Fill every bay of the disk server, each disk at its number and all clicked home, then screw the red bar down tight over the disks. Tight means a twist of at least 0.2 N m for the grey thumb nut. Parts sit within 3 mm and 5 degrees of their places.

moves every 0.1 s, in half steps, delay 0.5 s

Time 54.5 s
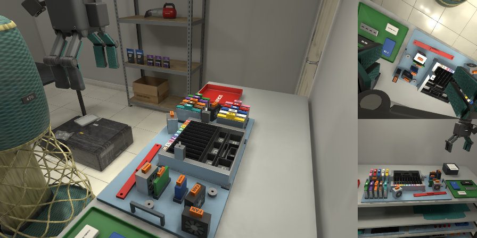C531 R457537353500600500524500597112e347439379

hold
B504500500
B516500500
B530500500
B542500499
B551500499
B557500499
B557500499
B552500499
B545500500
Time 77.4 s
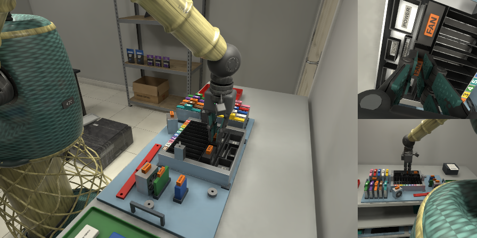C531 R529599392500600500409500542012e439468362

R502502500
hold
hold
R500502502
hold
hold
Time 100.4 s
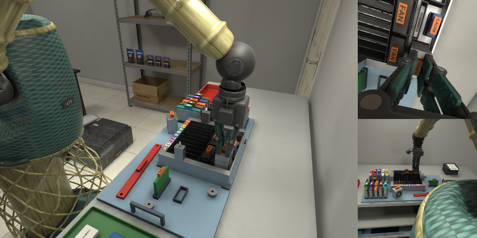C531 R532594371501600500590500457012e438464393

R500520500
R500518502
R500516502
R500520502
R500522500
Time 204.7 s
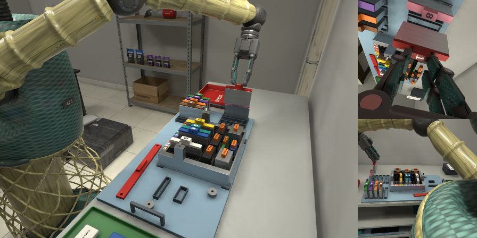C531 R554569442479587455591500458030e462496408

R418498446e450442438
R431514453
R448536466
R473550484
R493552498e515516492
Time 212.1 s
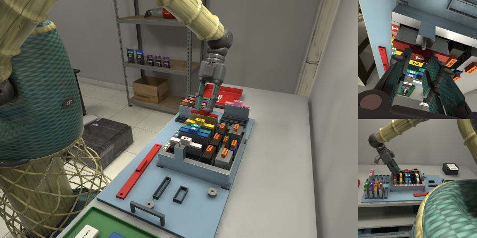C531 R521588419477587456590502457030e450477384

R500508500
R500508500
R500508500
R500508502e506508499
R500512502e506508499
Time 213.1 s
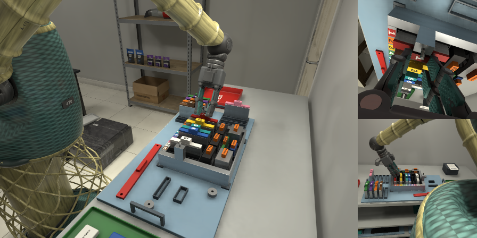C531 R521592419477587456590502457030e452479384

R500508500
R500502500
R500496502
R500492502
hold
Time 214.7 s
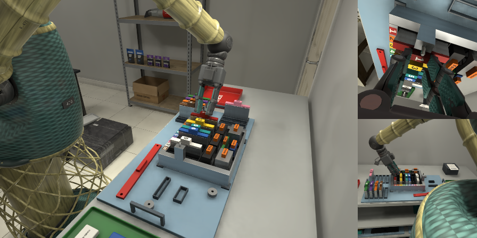C531 R521590419477587456590502457030e451478385

hold
hold
R500502500
R500506500
R500510500
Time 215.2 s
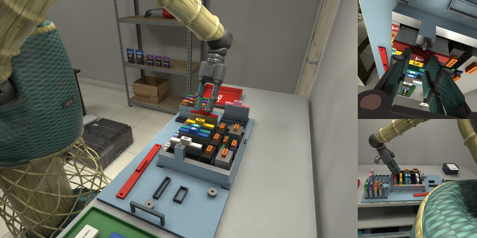C531 R521588419477587456590502457030e450477384

R500510500
R500508502
R500508502
R500510502
R500510500
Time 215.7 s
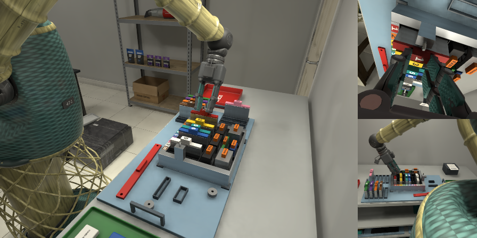C531 R521589419477587456590502457030e451477384

R500508500
R500508500
R500510502e505508497
R500514500e507508496
R500514500e506506500
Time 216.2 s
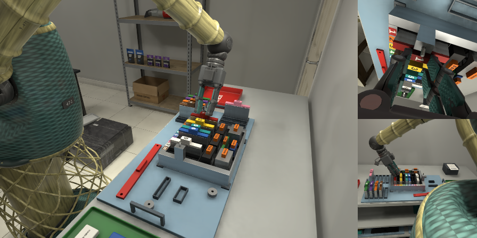C531 R521592419477587456590502457030e452478385

Re504506501
hold
hold
hold
R502508501
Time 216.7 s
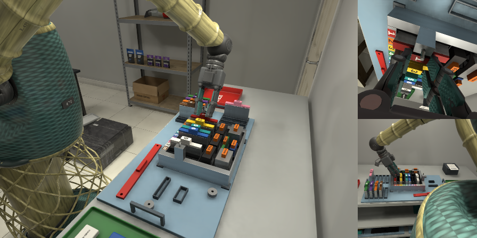C531 R521593419477587456590502457030e452479384

R502504501
R502500501
R502498501
R502496501
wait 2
R502500501500500500514
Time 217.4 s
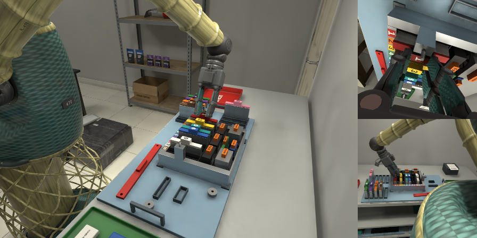C531 R521593419477587456590502457030e452479384

R502500501500500500508
hold
hold
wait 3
R500482500
R498464500500500500505e488484495
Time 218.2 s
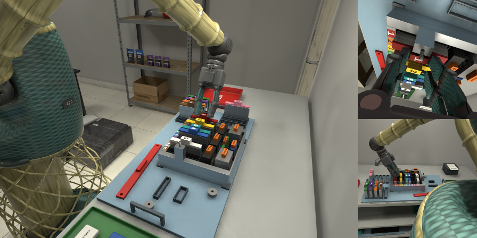C531 R522593419477587456590502457038e452479385

R499446502e484480494
R508442508e486482501
R532456527e503504522
R555476548e525530543
R571494561498500500500e539550556
R576500563e543560564
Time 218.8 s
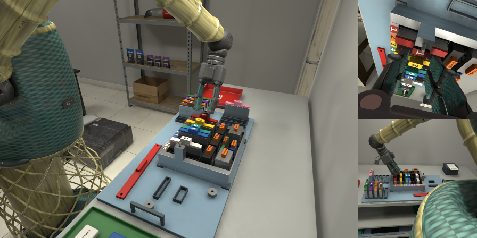C531 R521588419477587456590502457041e451477384

R576502563500498498500e544568567
R576504563e542574568
R576504565e541584572
R576506565e539594575
R560526551e539596550
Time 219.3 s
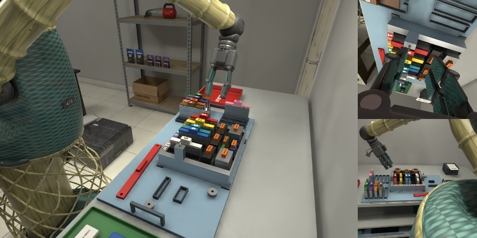C531 R534579430477587456590502457043e454481392

R541548533497498497500e532584527
R519558512
R504556501500500498500
R500546500
R500532500
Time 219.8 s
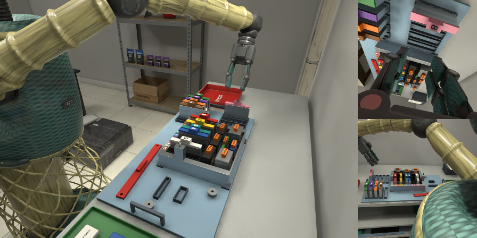C531 R555580447478587456590502457043e465503411

R500518500
hold
hold
R500498502500500500460
R500500500500500500460
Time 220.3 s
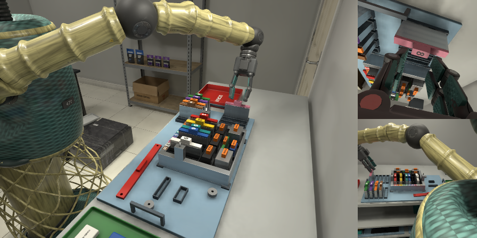C531 R559593450478587455590500457043e471517414

R500500500500500500460
R500500500500500500470
hold
hold
hold
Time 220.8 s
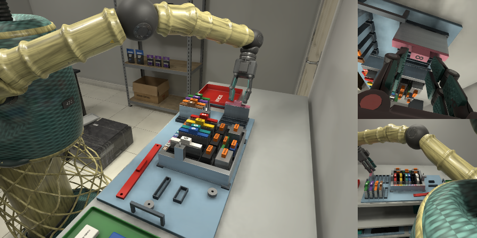C531 R559595450479587455590500457036e471518415

hold
R500486500
R500468500
R500450500e495482497
R498438500e493478498
R500426500e488476503
R500416498e487474505
R495410495e485466500
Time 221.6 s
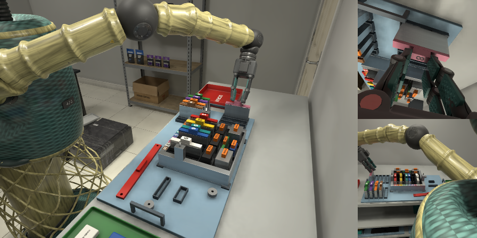C531 R559594450478587455590500457030e471518415

R486412485e481452488
R467442459e474428455
R449472436e467414426
R440488426e465416416
R438494427e465426416
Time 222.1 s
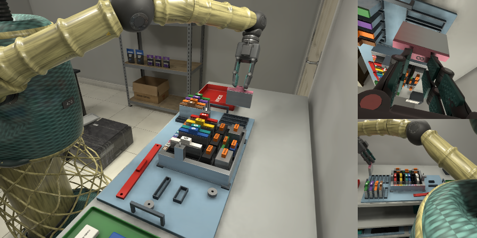C531 R559577450479587455590500457030e468511415

R437498429e463434419
R436500427e460442423
R435500423e458446424
R435500423e457452426
R436500425e455456429
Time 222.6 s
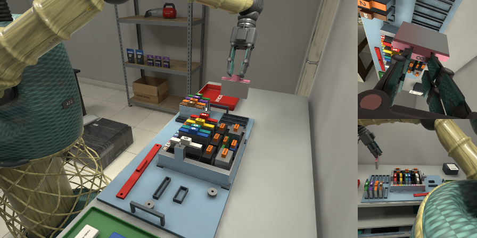C531 R549563437479587455591499458030e460492401

R434500428e454460431
R436500427e454464433
R438500427e454468433
R438498427e450472434
R441502428e451476438
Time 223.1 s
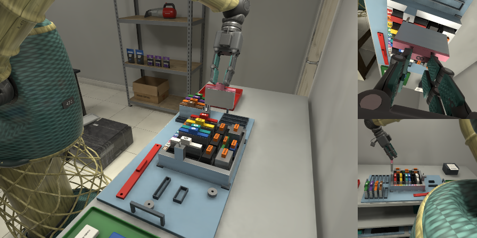C531 R531564417479587455591500458030e449475380

R452520442e469488452
R467540461e490500468
R485552481e509512485
R495550497e518516498
R499540502
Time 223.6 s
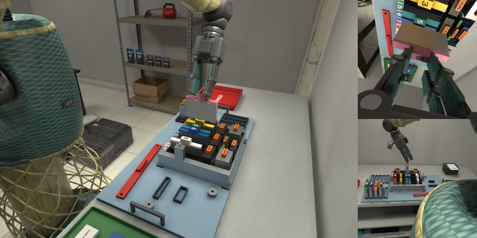C531 R514564397479587455591500457030e435465361

R498528500
R500514500
hold
R500498502
hold
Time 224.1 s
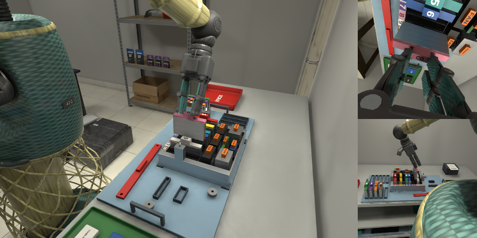C531 R506574387478587455590500457030e433465353

hold
hold
R498502500
R498506500
R498508500
R498508500
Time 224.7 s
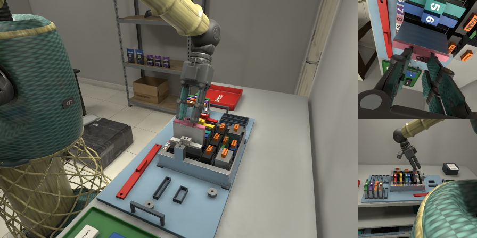C531 R506578387479587455590500457030e434467354

R498508500
R500508500
R500510500e505506495
R500510500e505508495
R500508500e503504497
R499508502e504502499
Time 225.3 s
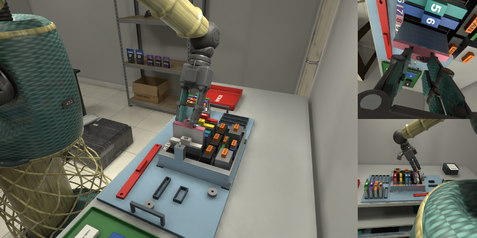C531 R506580387479587455590500457030e435467354

R499510502
R499510502
R500510500
R500510500
R500510500
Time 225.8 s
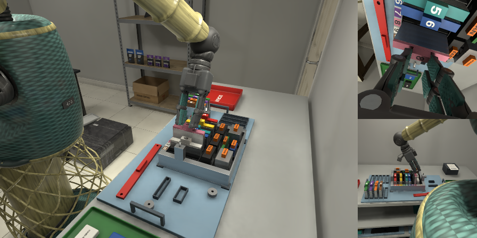C531 R506583387479587455590500457030e436468353

R500510500
R500510500
R500508502
R499508502
R499508502e503506495
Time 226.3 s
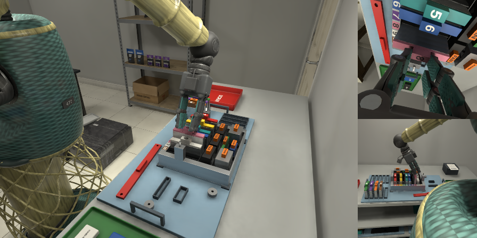C531 R506587387479587455590500457030e438470354

R498508500
R500508500
R500510500
R498510500
R498510500
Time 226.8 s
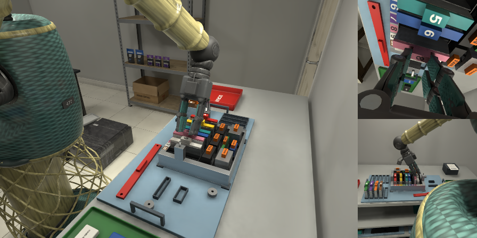C531 R506589387479587455590500457030e439470355

R498508500
R498512500
R498516500
R498518500
hold
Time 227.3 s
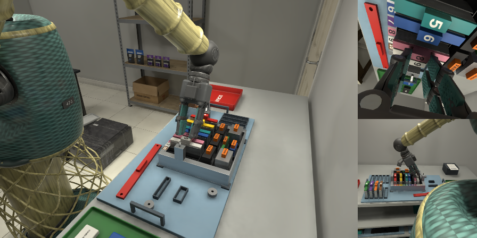C531 R506592387479587455590500457030e440472354

hold
hold
R498506500
R498500500e500502494
R498496500
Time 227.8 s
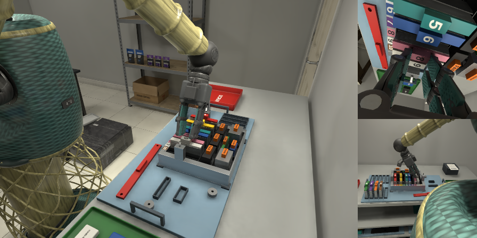C531 R506593387479587455590500457030e441472355

R498494500
R498492500
hold
hold
hold
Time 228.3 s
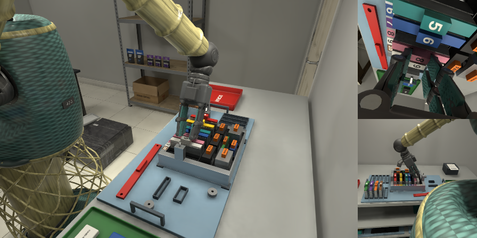C531 R506593387479587455590500457030e441472354

R499492502
R499484502
R498480500
R498482500
R498488500
hold
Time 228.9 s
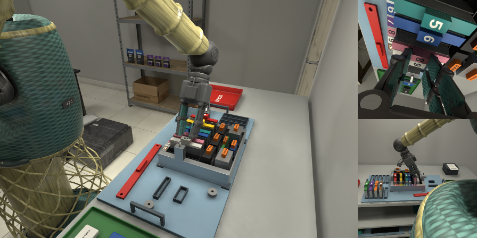C531 R506592387479587455590500457030e440472354

hold
R500498502
hold
R500502500e502506493
R498508500e504506493
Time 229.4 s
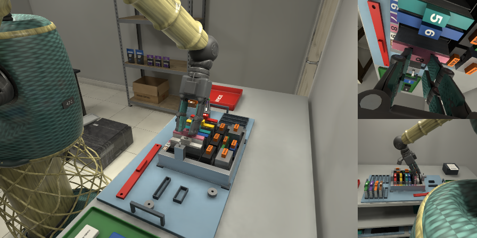C531 R506589387479587455590500457030e438470354

R500510500e506506499
R500510502e506506500
R500510502
R500508500
R498508500
R498508500
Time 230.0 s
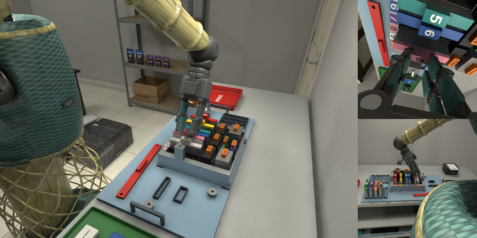C531 R506590387479587455590500457030e439471354

R498508500
R500508500
R498512500
R498514500
R498516500
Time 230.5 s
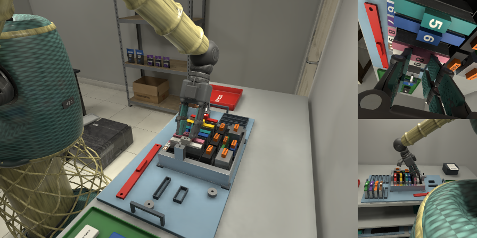C531 R506592387479587455590500457030e440472354

hold
hold
hold
R498508500
R498502500
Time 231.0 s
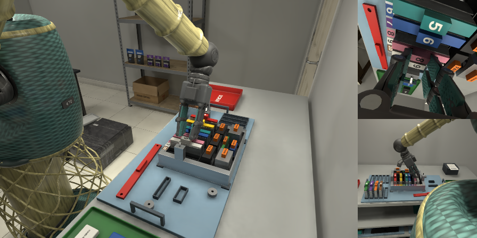C531 R506593387479587455590500457030e441472355

R498500500
R498498500e500502492
hold
hold
hold
hold
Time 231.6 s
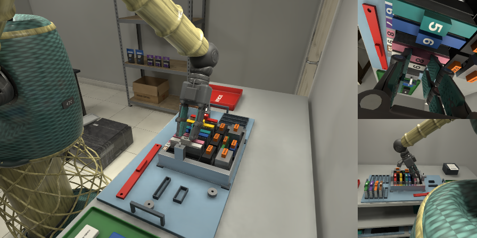C531 R506594387479587455590500457030e441472355

R498496500
hold
hold
hold
R498500500500500500515
R498502500500500500508
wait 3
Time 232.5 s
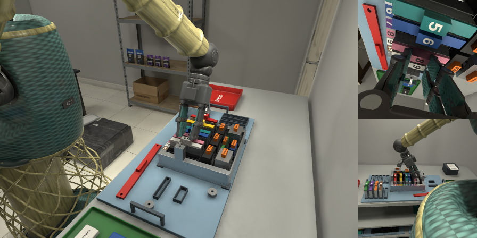C531 R506594387479587455590500457030e441472354

hold
hold
R500484498
R500464500500500500505
R499444504e476478496
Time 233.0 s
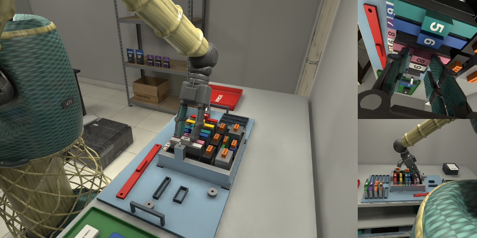C531 R506594387479587455590500457038e441472354

R499438513e477480500
R504454540e493486522
R508478572e507484568
R511492594e504474623
R509498603e504480631
R509498603e513498600
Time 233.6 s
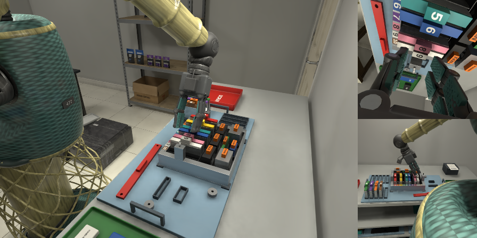C531 R506583388479587455590500457043e436468354

R511498594e518512572
R509500595e520516563
R507500601e518518564
R506498606e518520565
R508502599e518526565
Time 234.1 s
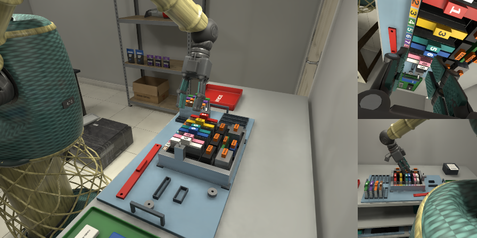C531 R508580410479587455590500457043e437464376

R506520581e520528557
R502540557e521530544
R500552531e522528523
R496556509e528530497
R498546499e524526488
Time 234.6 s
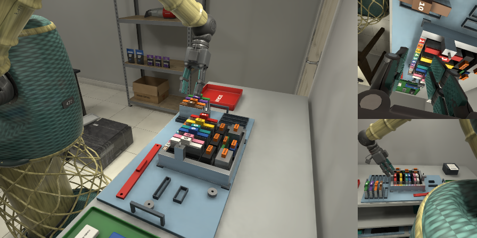C531 R510579437479587455590500457043e442468395

R500534498e515518494
R500516500
hold
hold
R500498500500500500460
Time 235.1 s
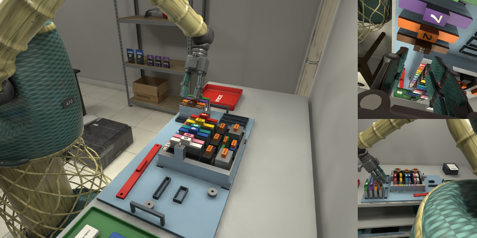C531 R510591448479587455590500457043e448476404

R500498500500500500460
R500500500500500500460
R500500500500500500470
hold
hold
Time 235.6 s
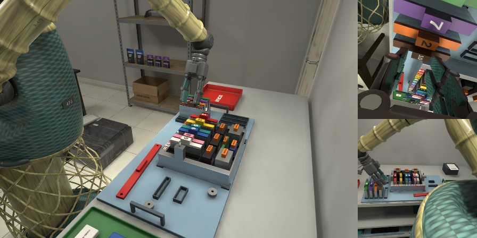C531 R511595448479587455590500457043e450479404

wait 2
R500484500
R500468500
R498452500e485480491
R498440500e483478490
R500428500e477472491
R500420500e475472490
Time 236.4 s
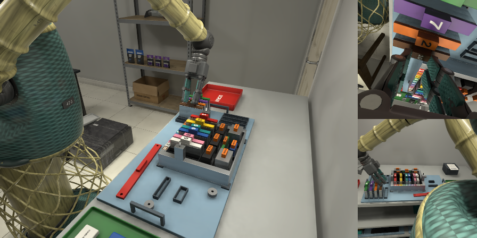C531 R511594448479587455590500457030e450479404

R500412492e471468484
R499416478e469466477
R495442446e473468457
R488474419e475472440
R487492406e477476434
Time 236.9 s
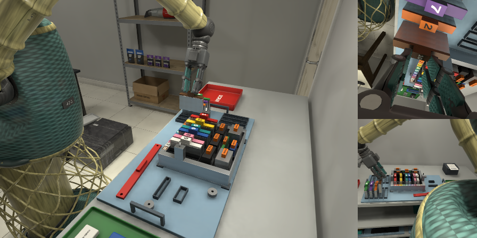C531 R511579448479587455590500457030e444471401

R487496406e478480436
R488498410e478482437
R489498408e478486437
R491498405e476488436
R490498403e476490436
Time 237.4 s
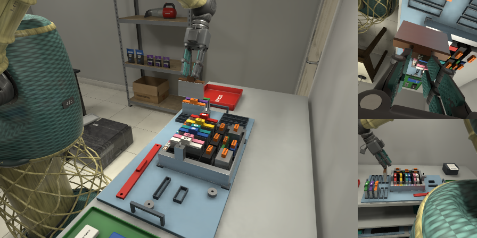C531 R509564437479587455590500457030e438464392

R489498406e474490438
R487498406e474492438
R487500408e472494439
R486504411e473496443
R490520428e486504454
